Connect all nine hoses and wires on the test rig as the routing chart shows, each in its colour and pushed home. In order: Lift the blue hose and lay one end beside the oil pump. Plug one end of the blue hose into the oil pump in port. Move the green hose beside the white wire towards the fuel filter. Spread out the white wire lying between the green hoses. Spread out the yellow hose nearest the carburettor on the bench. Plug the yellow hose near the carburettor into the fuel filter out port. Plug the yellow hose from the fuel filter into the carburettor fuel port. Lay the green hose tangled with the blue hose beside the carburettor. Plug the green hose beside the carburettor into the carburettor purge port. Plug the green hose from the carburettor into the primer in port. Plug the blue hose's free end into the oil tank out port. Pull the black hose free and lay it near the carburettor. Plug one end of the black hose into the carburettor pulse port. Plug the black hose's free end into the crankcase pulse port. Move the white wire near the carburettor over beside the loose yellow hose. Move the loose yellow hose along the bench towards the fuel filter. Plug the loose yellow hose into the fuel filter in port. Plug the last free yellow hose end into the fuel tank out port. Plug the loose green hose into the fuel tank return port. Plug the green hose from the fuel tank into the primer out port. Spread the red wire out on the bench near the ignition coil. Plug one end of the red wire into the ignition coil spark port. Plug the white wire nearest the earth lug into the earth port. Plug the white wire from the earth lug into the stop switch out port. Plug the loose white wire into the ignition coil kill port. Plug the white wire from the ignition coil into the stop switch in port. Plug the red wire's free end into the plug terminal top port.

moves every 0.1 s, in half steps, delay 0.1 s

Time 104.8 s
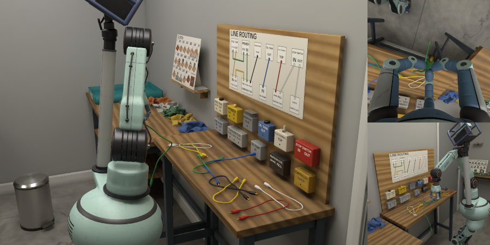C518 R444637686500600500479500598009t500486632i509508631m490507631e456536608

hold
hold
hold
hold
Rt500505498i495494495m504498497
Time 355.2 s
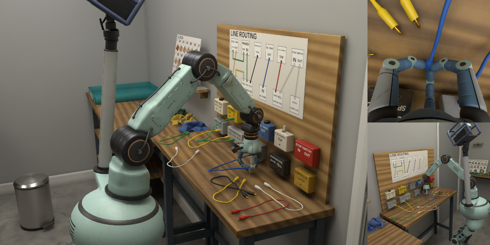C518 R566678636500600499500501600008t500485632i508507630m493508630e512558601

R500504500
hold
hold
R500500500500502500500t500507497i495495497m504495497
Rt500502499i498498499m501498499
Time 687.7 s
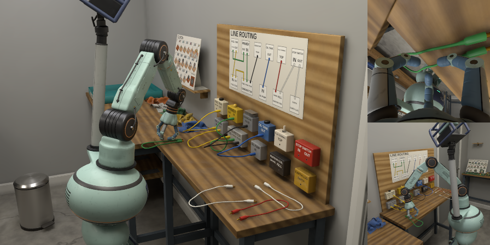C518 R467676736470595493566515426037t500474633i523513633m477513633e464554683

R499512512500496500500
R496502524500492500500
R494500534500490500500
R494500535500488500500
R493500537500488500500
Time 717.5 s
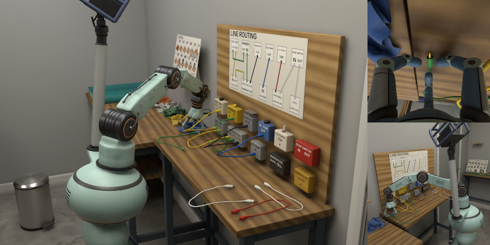C518 R507679771483599502490500401031t500476633i520512632m480512632e477586699

R500460498
R500452500
R502456500
R502468500
R500482500
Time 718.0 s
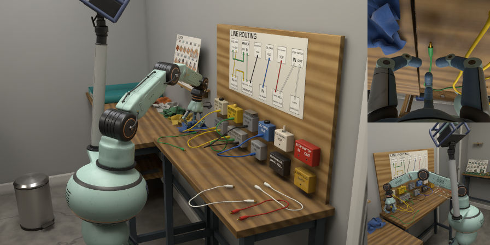C518 R507669771483599502489500401031t500476633i521512632m480512632e476581698

hold
R500500500
hold
hold
R498496500507504504500t500502499i499499499m501499499
R496490499515508508500t500504498i495497497m505497497
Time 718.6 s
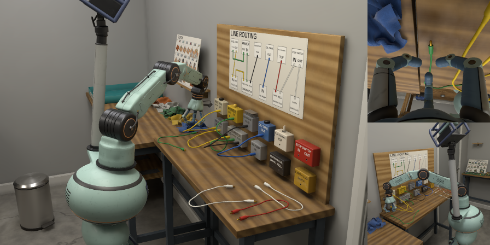C518 R507667771483599502490500401031t500476633i521512632m480512632e476580697

R492482498524514510500t500502499i498499499m502499499
R488476497532520512500t500504499i495497498m505498498
R486472497536528511500t500500501i500500502m500500502
R486474497539534507500t500501500i498499500m502499500
R484480496534536504500t500498501i502501502m498501502
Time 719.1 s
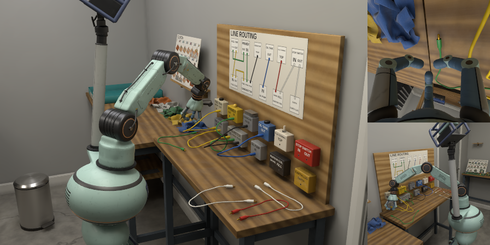C518 R504661772478592533470525408023t500480632i517510631m483510631e476566687

R484486496529538501500t500500501i501501501
R484494496524540495500
R484498496521540491500
R484498496515540487500
R484500498510538484500
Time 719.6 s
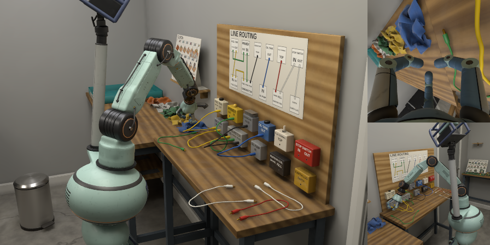C518 R501658771498581559442547433025t500480633i518510632m482510632e470552677

R484502498504538483500
R484502500502538482500
R483500502499536479500
R484504498493536478500
R483514496487536478500
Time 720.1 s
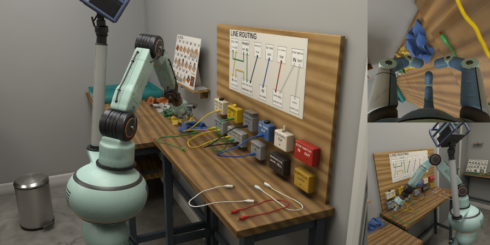C518 R497658771533577555432560457025t500480633i518510632m482510632e460548678

R482518500484536480500
R484524500483536484500
R487524501485532486500
R491518502486524490500
R495512503491516494500
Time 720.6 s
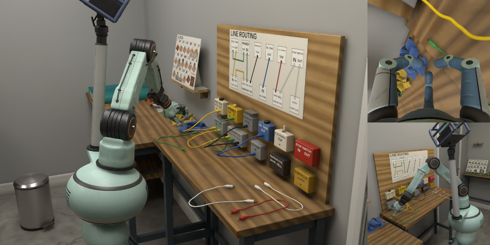C518 R494663769558576530430565470025t500480633i518510632m482510632e452553689

R498506501497508497500
hold
hold
hold
hold
R516508502500498500500
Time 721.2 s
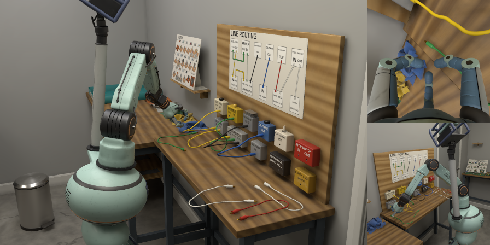C518 R494664769561575525430566472025t500480633i518510632m482510632e450556692

R532516504500494500500
R551524508500492500500
R563532511500490500500
R558540508500490500500
R542542504500492498500
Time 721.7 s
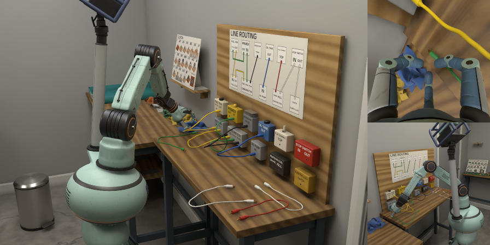C518 R506671771559576528432565467025t500480633i518510632m482510632e456560694

R524538504
R508530502500498500500
R500518500
hold
hold
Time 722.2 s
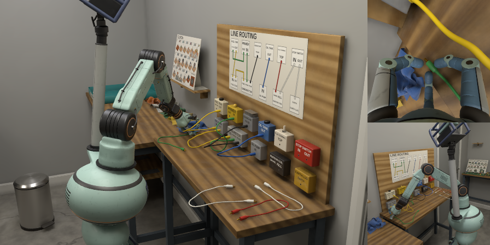C518 R510679772558575530433566465025t500480633i518510632m482510632e460566697

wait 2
R498504500
R497508497500502500500
R497508497
hold
Rt500505500i496500501m505500501
Ri496500501
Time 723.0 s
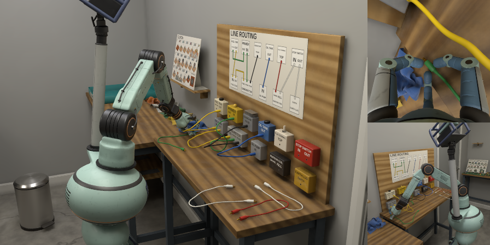C518 R509679772559575530433566466024t500480633i518508632m482508632e460567697

Rt500505500m505500501
Rt500504500i495499500m505499500
Rt500504500i495499500m505499500
Ri495499500m505499500
Rt500501499i497500498m504500498
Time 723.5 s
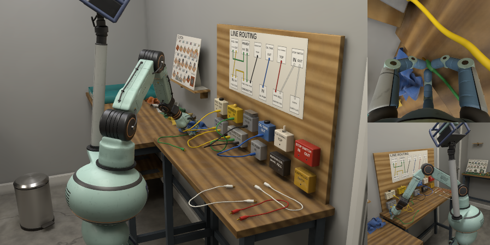C518 R509679771559576529433566466013t500486633i514506633m487506633e460567697

Rt500503497i493498495m508498495
Rt500506495i489496491m511496491
Ri488495491m512495491
R502502500500500498500
R502502500504500493500t500503499
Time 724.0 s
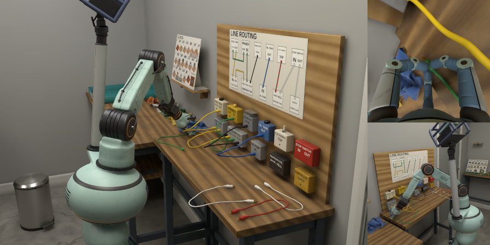C518 R509679771559576529433566466007t500491629i513505632m488504632e460567697

R500500500507500487500t500502500m513496491
R500498500511500482500t500501501i488496492
R500498500511500480500i487496491
R498498501511500478500m513497490
R498496501511500480500m514497490
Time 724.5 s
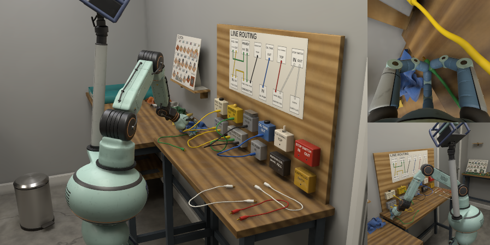C518 R509679771567566534441575470007t500492629i513505632m488504632e458568699

R498492500507500487500i487497491
R500488500
R500480500498500501500i486496490
R500474502497500505500t500501501
R500474502496500507500m514498490
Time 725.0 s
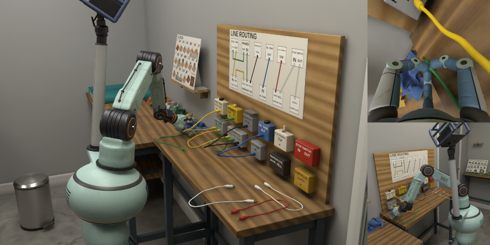C518 R509676772573558537448581474007t500492629i513505632m488504632e457568699

R500478500496500509500
R500484500t500500501m515498490
R500490500i486497490
hold
Rm515498489
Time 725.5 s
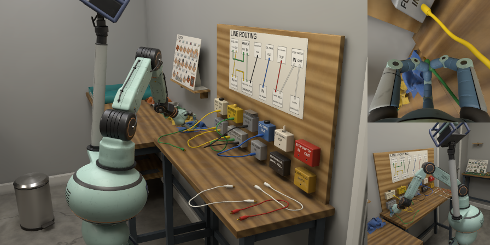C518 R509670772570563535444578472007t500492629i513505632m488504633e457563696

Ri485497489
hold
R500498500t500500502
R500486498
R500468498500502498500t500500501i486497489
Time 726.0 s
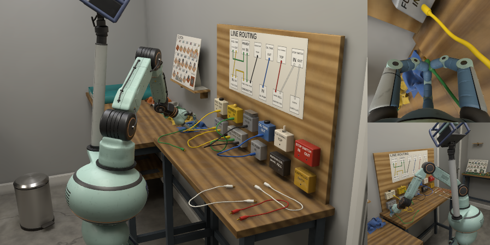C518 R509670772570563535444578472007t500491630i512505632m488504633e457563696

R503446495501502496500m515499489
R506428491501504496500i486496490
R515410487503504497500t500499501m515499490
R527402482503504497500t500500501
R543414465501506494500i486496489m515499489
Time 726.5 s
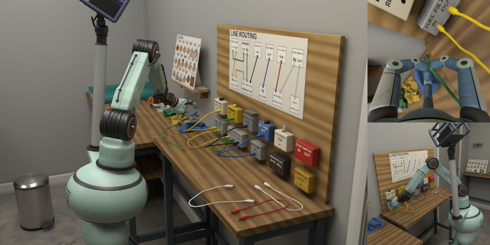C518 R512651769572560534446580475008t500491631i513506632m488504632e455554688

R557440452502506492500
R564474458504504493500
R562504474503504495500
R552514490501502496500
R534512502
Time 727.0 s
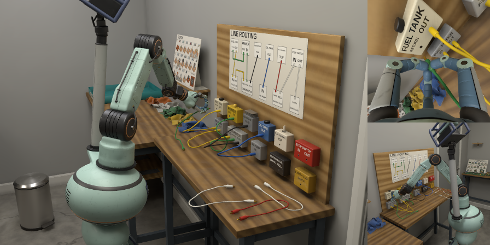C518 R525641760576555533449583479008t500491631i513506632m488504632e459548679

R516506504
hold
Rt500506496i487494491m513495491
hold
hold
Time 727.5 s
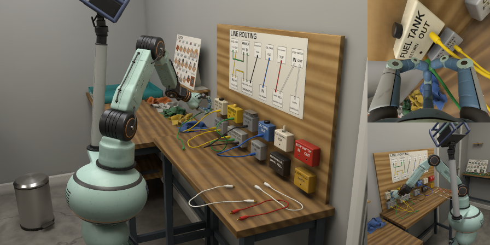C518 R530643760577555533450584479008t500491631i513506632m488504632e461549680

hold
Rt500503498i487493491
Rt500501500i488493491m512497492
R506500501t500500502i489494492m512498493
R514498503500498500500t500499502m511500493
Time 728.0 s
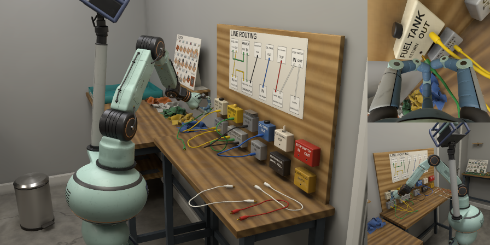C518 R530643760577555533450584479005t500495627i512506633m488502632e461549680

R516496502500496500500t500500502i490495493m511499494
R516496502500496500500m510499494
R511500505t500499502i491495494m509500495
R507502504i492496494
R505504503t500498503i493496495m508500496
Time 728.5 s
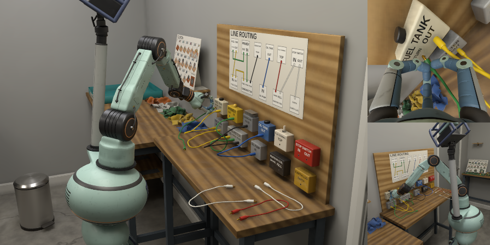C518 R533642761576555534450584477005t500495628i512507634m488502633e462550679

R503504505m507501497
R503504505t500498503i494497496
R505504505m506501497
R505500503500500498500t500498503i495497497
R506496501503500495500t500497502i496497497m505501497
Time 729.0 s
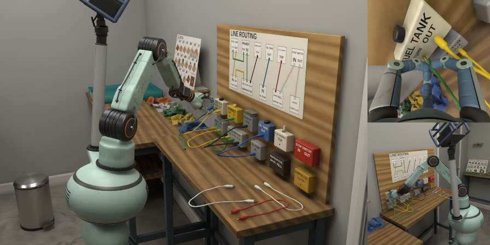C518 R534643762576555534450584477006t500493629i512507634m488503633e463551680

R504494499503500495500t500497502i496497497m505501498
R504494499503500495500m504501498
R506496501
R506500501500500498500t500500501i495496497m506500497
Rt500501500i494496496
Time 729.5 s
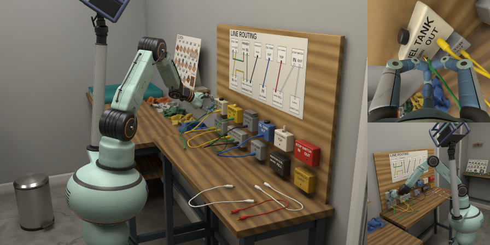C518 R535642762579551535453586480008t500491631i512508634m488504634e463551681

Rm507499496
hold
hold
Rt500500501i495496496m506499497
R500500500
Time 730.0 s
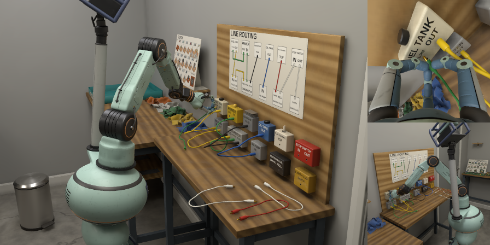C518 R535642762579551535453586480008t500492630i512508634m488504634e463551681

R495500497
R489500495i496496497m505500497
R486502497t500499500i496497497
R486500497t500499501m504500498
Ri496498498
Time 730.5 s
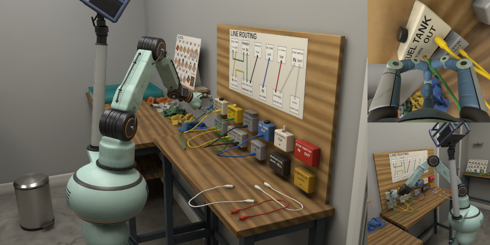C518 R533642762579551535454586480008t500491631i512507634m488504634e462551680

hold
hold
R500500500
Rm504501498
hold
